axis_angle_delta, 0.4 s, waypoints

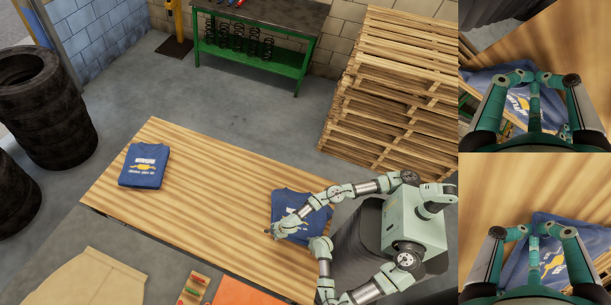R 573 107 36, 15 -18 -97, -2 -98 18, 4, tips 0 -10 143, 9 5 143, -9 4 142. L 355 105 36, 0 -35 -94, 0 94 -35, 3, tips 0 10 142, 8 -4 142, -8 -4 143. Base. Camera 681 802 1604, 18 -58 -80, -94 -34 4

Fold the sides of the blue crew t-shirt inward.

right position: 0.0 -0.1 0.0; rotation: 0.15 -0.86 0.49 0.1; gripper: 0.2; thumb: 0.0 -0.9 0.1; index: 0.4 0.3 -0.1; middle: -0.4 0.4 0.0
left position: 0.0 0.0 0.0; gripper: 2.7; thumb: 0.0 -2.3 -1.6; index: -3.0 1.7 -2.8; middle: 3.0 1.8 -2.9
base: 0.0 0.0 0.0
